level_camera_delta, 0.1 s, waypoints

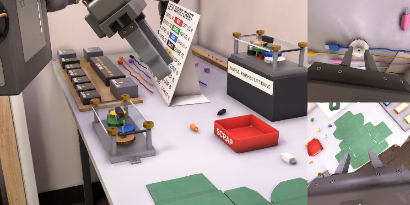R 7 146 551, 57 82 -5, -9 0 -100, 50. L 52 438 1790, 0 100 0, 17 0 -99, 32. Base. Camera 1272, -1 35 94, 100 3 0

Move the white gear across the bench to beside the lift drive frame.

R500500500 L501506501 B500500500
